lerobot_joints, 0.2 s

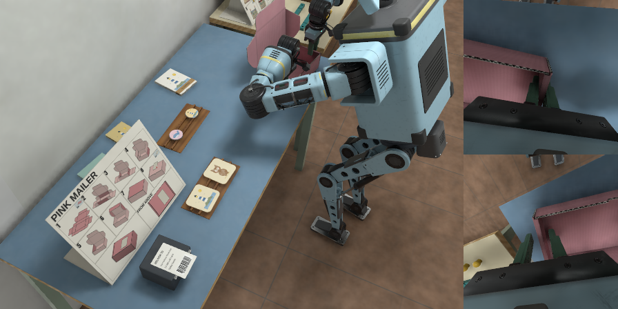R joints 126 35 -112 125 -93 72 -91, 381 -129 881, 0 -1 -100, -1 100 -1, 32. L joints 89 35 -79 123 -112 98 -95, 380 116 840, 1 1 -100, 0 100 1, 9. Torso joints 415. Base. Camera -253 1346 2041, 38 -52 -77, -81 -59 0
{"right_j1.pos": 125.8, "right_j2.pos": 34.5, "right_j3.pos": -112.4, "right_j4.pos": 125.2, "right_j5.pos": -93.0, "right_j6.pos": 72.3, "right_j7.pos": -90.9, "right_grip.pos": 29, "left_j1.pos": 88.6, "left_j2.pos": 34.6, "left_j3.pos": -79.3, "left_j4.pos": 122.8, "left_j5.pos": -112.2, "left_j6.pos": 97.8, "left_j7.pos": -95.3, "left_grip.pos": 8, "t1.pos": 414.9, "forward.pos": 0.0, "left.pos": 0.0, "turn_left.pos": 0.0}

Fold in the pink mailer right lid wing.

{"right_j1.pos": 123.2, "right_j2.pos": 34.0, "right_j3.pos": -113.8, "right_j4.pos": 124.0, "right_j5.pos": -96.0, "right_j6.pos": 71.1, "right_j7.pos": -90.6, "right_grip.pos": 24, "left_j1.pos": 88.1, "left_j2.pos": 34.5, "left_j3.pos": -79.8, "left_j4.pos": 122.2, "left_j5.pos": -112.6, "left_j6.pos": 97.3, "left_j7.pos": -95.8, "left_grip.pos": 5, "t1.pos": 414.0, "forward.pos": 0.0, "left.pos": 0.1, "turn_left.pos": 0.0}
